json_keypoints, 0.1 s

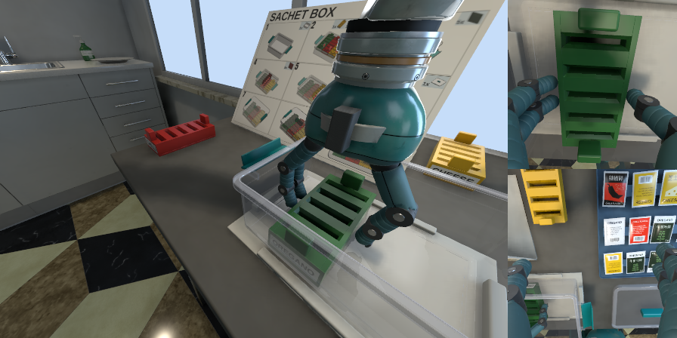R 460 -307 182, 0 0 -100, -49 -87 0, 126, tips 0 -75 146, 12 74 147, -12 74 147. L 365 -24 35, 0 0 -100, -50 -87 0, 72, tips 0 45 145, 12 -44 147, -12 -44 147. Base. Head 15 35. Camera 193 23 208, 79 21 -58, 26 -97 0
{"right": {"points": [460.1, -307.3, 302.1, 496.1, -243.6, 182.2, 424.1, -370.7, 182.0], "thumb": [0.0, -75.0, 145.5], "index": [11.5, 73.7, 146.7], "middle": [-11.5, 73.7, 146.7]}, "left": {"points": [365.4, -23.6, 155.2, 342.5, -63.7, 35.3, 387.9, 16.1, 35.1], "thumb": [0.0, 45.1, 145.4], "index": [11.5, -43.9, 146.6], "middle": [-11.5, -43.8, 146.6]}, "base": [0.0, 0.0, 0.000], "head": [0.264, 0.618]}

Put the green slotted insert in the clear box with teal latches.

{"right": {"points": [460.1, -307.4, 302.3, 496.2, -243.7, 182.4, 424.1, -370.8, 182.2], "thumb": [0.0, -74.9, 145.6], "index": [11.5, 73.6, 146.8], "middle": [-11.5, 73.6, 146.8]}, "left": {"points": [364.1, -26.0, 156.2, 342.0, -65.2, 35.4, 389.3, 16.0, 37.0], "thumb": [0.0, 45.8, 145.4], "index": [11.5, -45.0, 146.6], "middle": [-11.5, -44.8, 146.6]}, "head": [0.265, 0.615]}
